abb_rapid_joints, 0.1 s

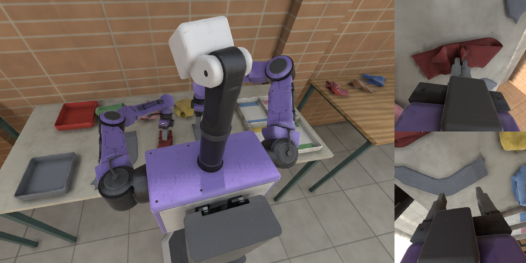R joints 126 23 46 102 -39 -71 10, 486 -103 957, 0 0 -100, 92 -39 0, 72. L joints 86 14 71 67 -38 -113 -28, 493 96 838, -38 18 -91, -82 39 42, 4. Torso joints 756. Base. Camera -184 112 1667, 62 -19 -76, -26 -96 3
T_ROB_R: MoveAbsJ [126.3,23.2,46.2,101.9,-38.8,-71.1,9.8], vmax, fine, tool0;
T_ROB_R: g_MoveTo 72.5;
T_ROB_L: MoveAbsJ [85.7,14.2,71.0,66.7,-38.0,-112.5,-28.1], vmax, fine, tool0;
T_ROB_L: g_MoveTo 4.4;
Set_torso [755.8];
Set_base [0.0,0.0,0.0];

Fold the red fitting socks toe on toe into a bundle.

T_ROB_R: MoveAbsJ [126.4,23.2,46.3,101.9,-38.6,-71.3,9.8], vmax, fine, tool0;
T_ROB_L: MoveAbsJ [84.9,12.6,72.4,63.0,-37.7,-114.7,-28.5], vmax, fine, tool0;
T_ROB_L: g_MoveTo 1.9;
Set_torso [754.4];
